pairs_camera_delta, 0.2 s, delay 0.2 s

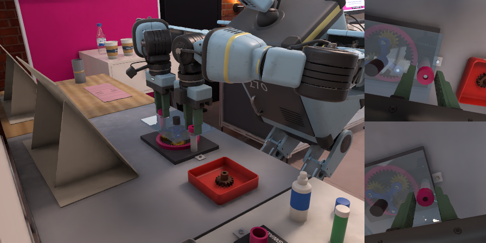R -60 -32 955, 4 92 38, -51 -31 81, 34. L 29 15 827, 4 92 39, 50 31 -80, 34. Base. Camera 413, -4 -92 -38

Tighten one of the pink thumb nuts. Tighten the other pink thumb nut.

R: position x=-1 y=+0 z=+0 rotation rx=-2.3 ry=-49.2 rz=-20.3 | L: position x=+0 y=+0 z=+0 rotation rx=-2.3 ry=-49.8 rz=-20.4 | base forward=+0 left=+0 turn_left=+0.0
